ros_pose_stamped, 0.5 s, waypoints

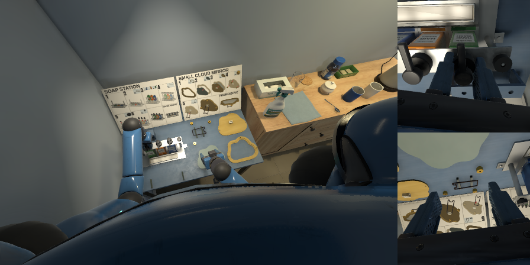R 351 -136 136, 63 3 -78, -5 100 0, 70. L 484 181 127, 0 0 -100, 21 98 0, 31. Base. Camera 91 -15 951, 44 -11 -89, -24 -97 0
right_pose: {position: {x: 0.3509, y: -0.1361, z: 0.1362}, orientation: {x: -0.026, y: 0.942, z: 0.009, w: 0.334}}
right_gripper: {position: 0.0700}
left_pose: {position: {x: 0.4837, y: 0.1806, z: 0.1273}, orientation: {x: -0.106, y: -0.994, z: 0.001, w: 0.001}}
left_gripper: {position: 0.0305}
base: {forward: 0.0000, left: 0.0000, turn_left: 0.000}

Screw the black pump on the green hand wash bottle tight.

right_pose: {position: {x: 0.3514, y: -0.1358, z: 0.1357}, orientation: {x: -0.024, y: 0.943, z: 0.009, w: 0.333}}
left_pose: {position: {x: 0.4846, y: 0.1802, z: 0.1262}, orientation: {x: -0.610, y: -0.793, z: 0.001, w: 0.001}}
left_gripper: {position: 0.0205}
base: {forward: -0.0004, left: -0.0002, turn_left: -0.001}
